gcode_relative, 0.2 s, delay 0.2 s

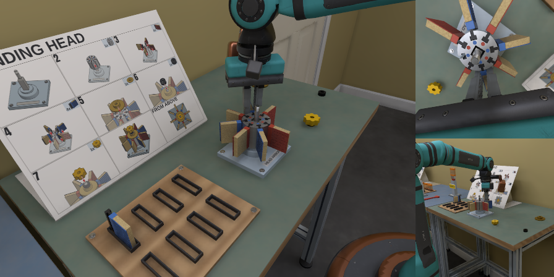R 444 331 85, 0 0 -100, 36 93 0, 10. Camera -6 640 408, 74 -33 -59, -43 -90 -4

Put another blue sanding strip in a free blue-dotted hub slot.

G91 G1 X0.5 Y-0.6 Z-0.7 A0.0 B0.0 C0.0 S20.7
